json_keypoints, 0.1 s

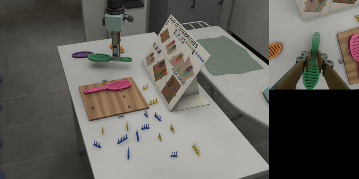R 942 55 955, 0 0 -100, -43 -90 0, 23. Base. Camera 571 -1287 1779, 27 75 -60, 95 -32 1
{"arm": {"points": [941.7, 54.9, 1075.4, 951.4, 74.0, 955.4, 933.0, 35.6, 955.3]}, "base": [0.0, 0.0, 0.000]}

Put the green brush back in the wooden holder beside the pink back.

{"arm": {"points": [933.8, 36.2, 1075.8, 939.6, 44.7, 955.9, 928.1, 28.3, 955.8]}}
